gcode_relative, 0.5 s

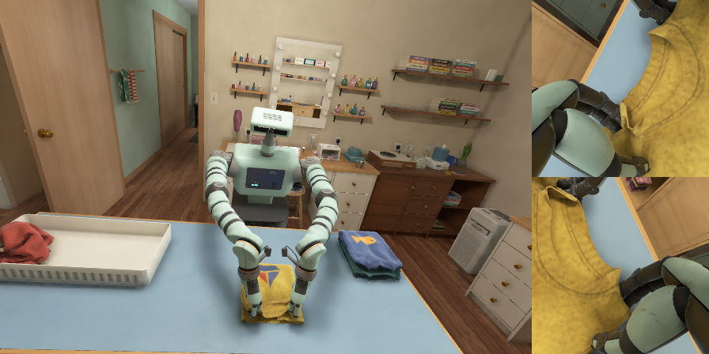R 699 -68 844, -32 -11 -94, 89 31 -34, 36, tips 12 15 105, 18 64 105, 4 64 105. L 697 74 844, -32 11 -94, -89 30 34, 37, tips 12 -15 104, 17 -64 105, 4 -64 105. Base. Camera 1219 -135 1514, -91 12 -41, 8 99 11

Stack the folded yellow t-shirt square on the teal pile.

T1 G91 G1 X15.9 Y-0.5 Z8.2 A3.8 B-10.0 C-0.3 S35.9
T2 G91 G1 X16.0 Y0.5 Z7.5 A-3.4 B-10.2 C0.5 S36.6
